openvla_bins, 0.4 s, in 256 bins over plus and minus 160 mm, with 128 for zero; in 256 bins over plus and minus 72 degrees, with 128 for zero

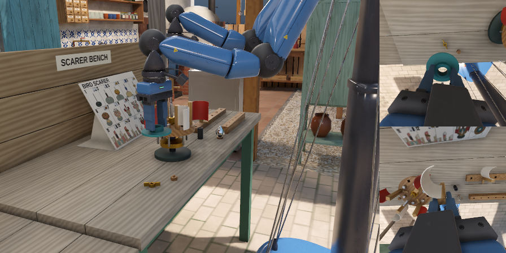R -65 -219 1387, -4 96 28, 27 -26 93, 19. L -95 -7 976, 2 96 27, 60 -23 77, 40. Base. Camera 464, -2 -96 -27

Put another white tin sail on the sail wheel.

103 135 64 128 123 124 22 128 128 128 128 128 128 80 128 128 128
